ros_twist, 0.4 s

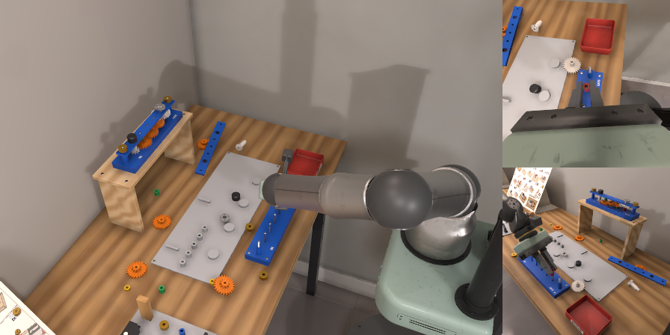R 430 0 65, 18 -67 -72, -97 -25 0, 13. Camera 122 903 1025, 30 -67 -67, -92 -39 -2

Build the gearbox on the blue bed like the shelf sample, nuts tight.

twist: {linear: {x: 0.001, y: 0.001, z: -0.023}, angular: {x: 0.00, y: 0.00, z: 0.01}}
gripper: {position: 0.000}
